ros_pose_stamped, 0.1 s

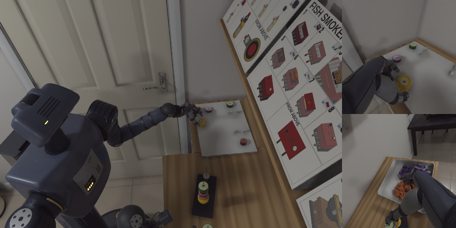R 540 -147 1177, 57 51 -64, 44 -85 -28, 96, tips 15 -12 123, 21 106 124, 4 106 125, -13 107 122, -28 104 102. L 382 589 902, 62 -2 -79, -3 -100 0, 38, tips 15 -11 124, 15 -84 125, 6 -43 74, -10 -40 66, -21 -39 59. Base. Camera 594 -372 1967, -25 65 -72, 96 28 -8
right_pose: {position: {x: 0.5399, y: -0.1474, z: 1.1769}, orientation: {x: -0.892, y: -0.159, z: -0.360, w: 0.223}}
right_gripper: {position: 0.0960}
right_thumb: {thumb_x: 0.0149, thumb_y: -0.0120, thumb_z: 0.1231}
right_index: {index_x: 0.0211, index_y: 0.1056, index_z: 0.1242}
right_middle: {middle_x: 0.0039, middle_y: 0.1062, middle_z: 0.1253}
right_ring: {ring_x: -0.0125, ring_y: 0.1067, ring_z: 0.1216}
right_little: {little_x: -0.0282, little_y: 0.1044, little_z: 0.1022}
left_pose: {position: {x: 0.3816, y: 0.5893, z: 0.9017}, orientation: {x: 0.945, y: -0.016, z: 0.327, w: 0.004}}
left_gripper: {position: 0.0376}
left_thumb: {thumb_x: 0.0152, thumb_y: -0.0109, thumb_z: 0.1239}
left_index: {index_x: 0.0155, index_y: -0.0836, index_z: 0.1249}
left_middle: {middle_x: 0.0065, middle_y: -0.0434, middle_z: 0.0738}
left_ring: {ring_x: -0.0102, ring_y: -0.0403, ring_z: 0.0657}
left_little: {little_x: -0.0211, little_y: -0.0394, little_z: 0.0593}
base: {forward: 0.0000, left: 0.0000, turn_left: 0.000}

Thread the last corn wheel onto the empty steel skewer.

right_pose: {position: {x: 0.5401, y: -0.1473, z: 1.1768}, orientation: {x: -0.892, y: -0.159, z: -0.360, w: 0.223}}
left_pose: {position: {x: 0.3917, y: 0.5900, z: 0.8878}, orientation: {x: 0.945, y: -0.015, z: 0.327, w: 0.003}}
left_gripper: {position: 0.0287}
left_thumb: {thumb_x: 0.0152, thumb_y: -0.0199, thumb_z: 0.1239}
left_index: {index_x: 0.0155, index_y: -0.0746, index_z: 0.1249}
left_middle: {middle_x: 0.0065, middle_y: -0.0434, middle_z: 0.0739}
left_ring: {ring_x: -0.0102, ring_y: -0.0403, ring_z: 0.0659}
left_little: {little_x: -0.0214, little_y: -0.0393, little_z: 0.0586}
base: {forward: 0.0000, left: 0.0001, turn_left: 0.000}
